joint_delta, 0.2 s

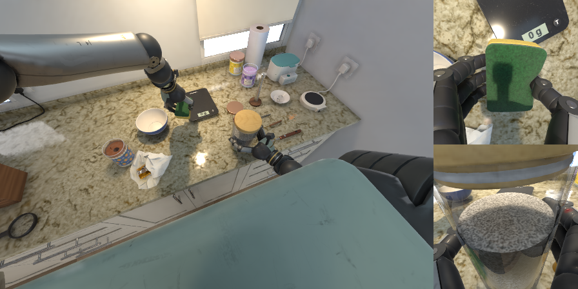R joints -52 37 3 131 6 7 116, 418 -260 117, 94 34 -9, 34 -94 0, 89, tips 0 -53 145, 23 53 147, 0 54 147, -23 55 147. L joints 105 2 -117 76 -53 10 -134, 634 -68 137, 23 -19 -95, -53 -85 4, 48, tips 0 37 145, 23 -29 147, 0 -29 147, -23 -29 147. Torso joints 842. Camera 118 -28 642, 47 -19 -86, -37 -93 0

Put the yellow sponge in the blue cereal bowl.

R498502502504500496501485t500523499i500487501m500488500r500488500 L511523493491476532496485t500495500i500503499m500503500r500502500
